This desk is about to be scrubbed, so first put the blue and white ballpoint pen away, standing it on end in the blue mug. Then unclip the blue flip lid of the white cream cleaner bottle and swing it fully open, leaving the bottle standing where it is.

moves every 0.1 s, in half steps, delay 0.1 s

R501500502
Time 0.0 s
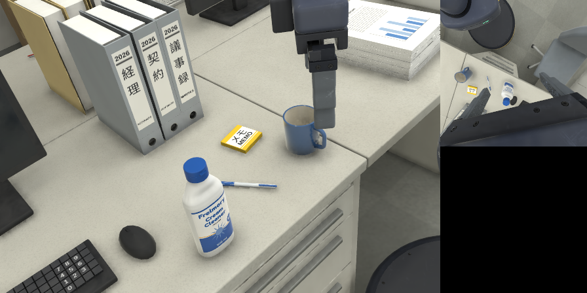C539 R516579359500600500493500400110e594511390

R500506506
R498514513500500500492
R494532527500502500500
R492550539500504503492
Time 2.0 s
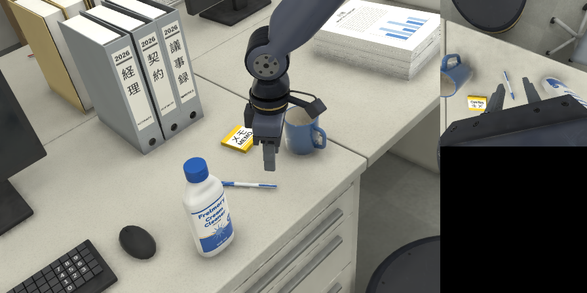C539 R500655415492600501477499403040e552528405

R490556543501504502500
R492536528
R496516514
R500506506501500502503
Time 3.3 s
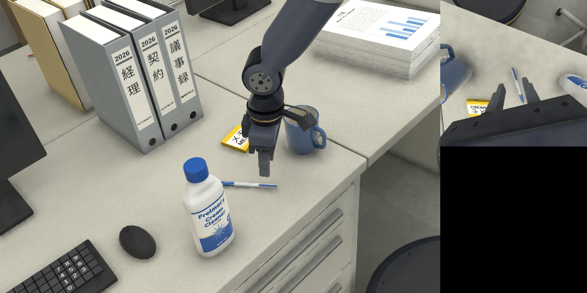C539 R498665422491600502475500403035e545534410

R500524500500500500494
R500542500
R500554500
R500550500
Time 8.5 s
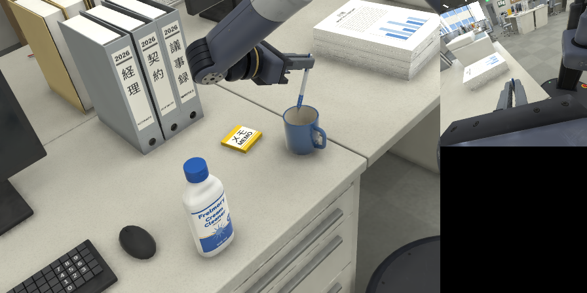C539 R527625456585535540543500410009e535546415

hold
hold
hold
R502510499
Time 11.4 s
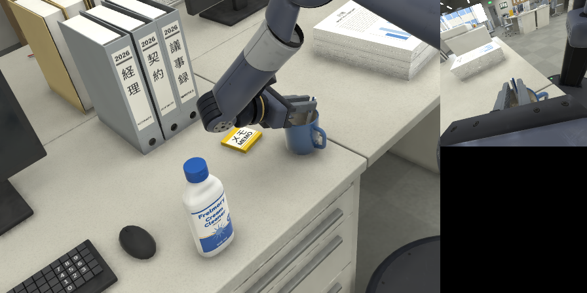C539 R526651456585535541543500410023e525562417

R463446466495496512500
R457446457492494521506
R455448449488492526500
R454452442487490530507
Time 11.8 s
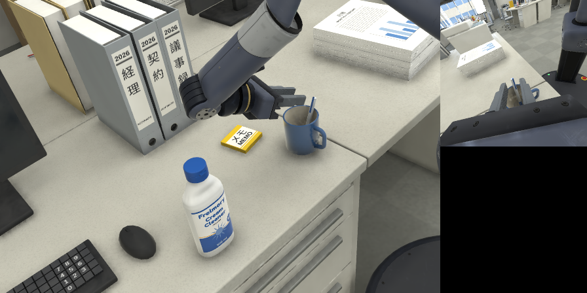C539 R517639448578546542547501412030e530551410

R453456437485490534500
R454456439485490534506
R453454440485490534500
R451456441485490534506
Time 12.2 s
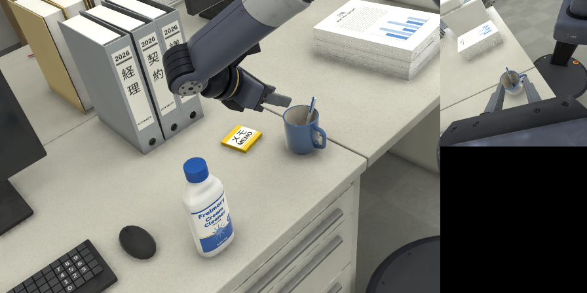C539 R507630434561568541553503415043e539538401

R450460440485490534500
R450464437485490534504
R446472433485490534500
R445480428484490533504
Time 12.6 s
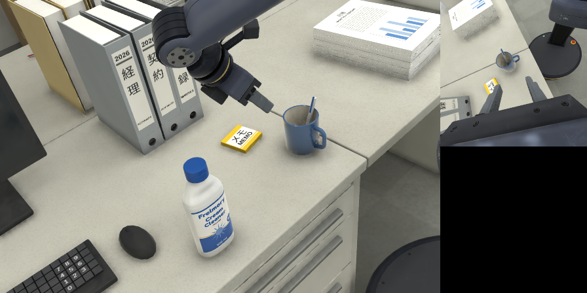C539 R497622422541584537558507419053e546531397

R441488424482490534500
R443490422483490536505
R441492424485490534500
R440492425485488534500
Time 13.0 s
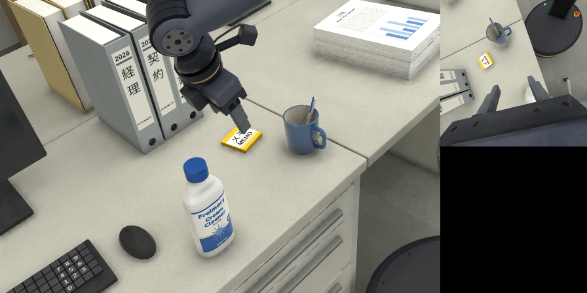C539 R485619405516595528561513422062e551527392

R446492433485490532500
R456492440487492527504
R469494458492494521500
R483498475495496512500
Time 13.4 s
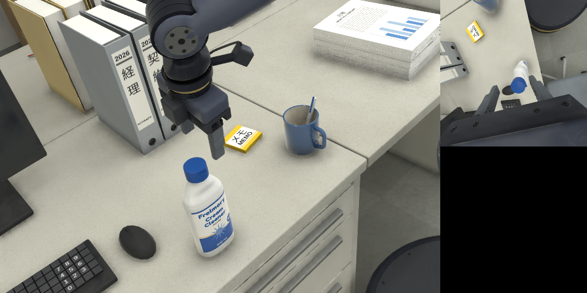C539 R472618389490598517564519425066e554525388

R494498490
hold
hold
hold
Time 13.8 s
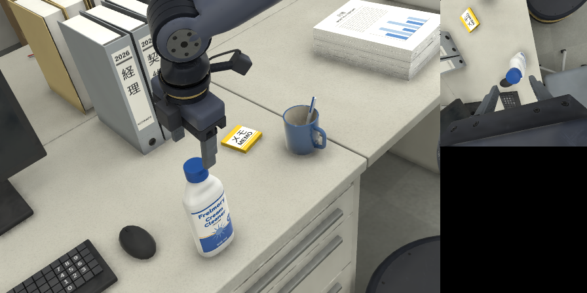C539 R470617387487598516564521426066e555525388

hold
hold
R503500503
hold
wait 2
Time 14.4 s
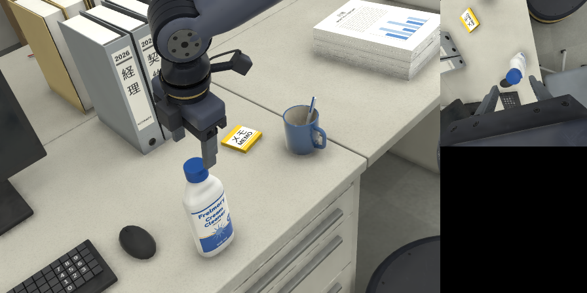C539 R471618387487598516564521426066e555525388

R500508503498500501496
R498520504498500501490
R497532505500498500500
R495540507
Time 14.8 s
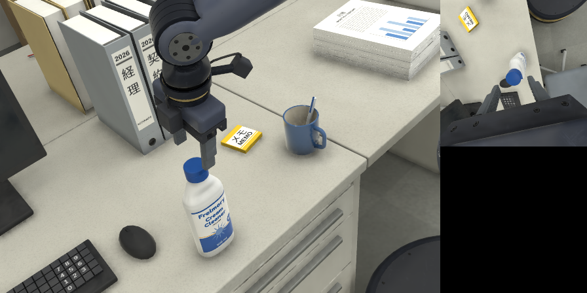C539 R470621387486598515564520426056e553526388

R495538507
R497528505
R500516503
R503508503500500500503
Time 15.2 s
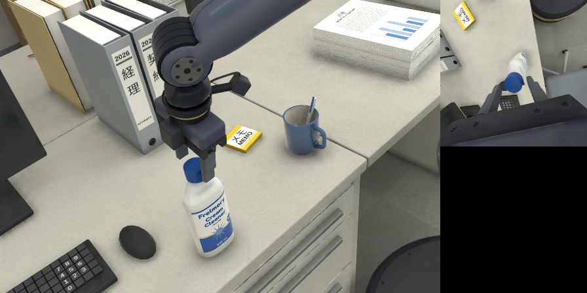C539 R469628388486598515564520426056e550529388

hold
R501500502500500500497
R501500502500500500474
hold
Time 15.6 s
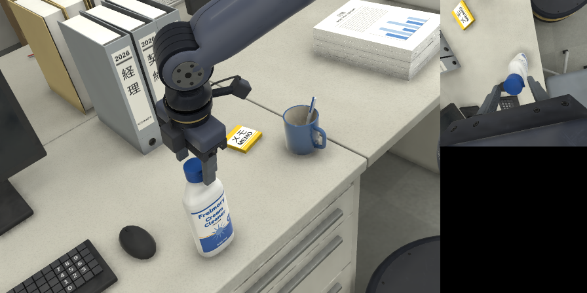C539 R469629388487598515564520426054e549529388

hold
hold
hold
hold
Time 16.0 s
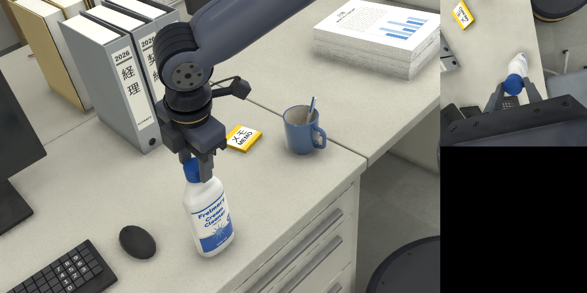C539 R469629388487598515564520426043e549529388

hold
R501498502497500500500
R501498502492500494500
R503496500486500491500
R503496500483500486500
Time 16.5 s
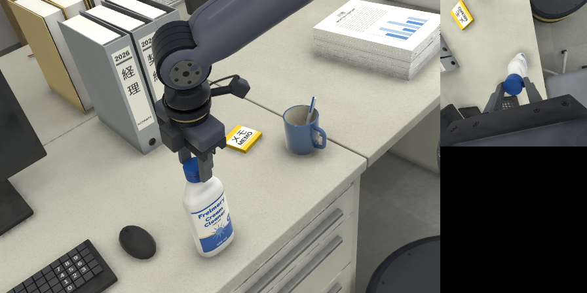C539 R469629389489599512565516426043e548530389

R501494502480500483500
R501494502480500483500
R501494502477500483500
R501494502477500483500
